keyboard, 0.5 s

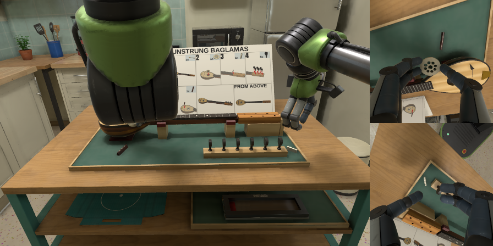R 294 298 567, 0 100 0, -76 0 -66, 30, tips 0 -24 130, 12 23 131, -12 23 131. L -174 300 655, 0 100 0, -93 0 36, 35, tips 0 26 145, 12 -26 147, -12 -27 147. Base. Camera 1289, -2 44 90, 100 5 0

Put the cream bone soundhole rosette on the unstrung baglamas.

R> x1 L> a16 r5 w27 e1 x15
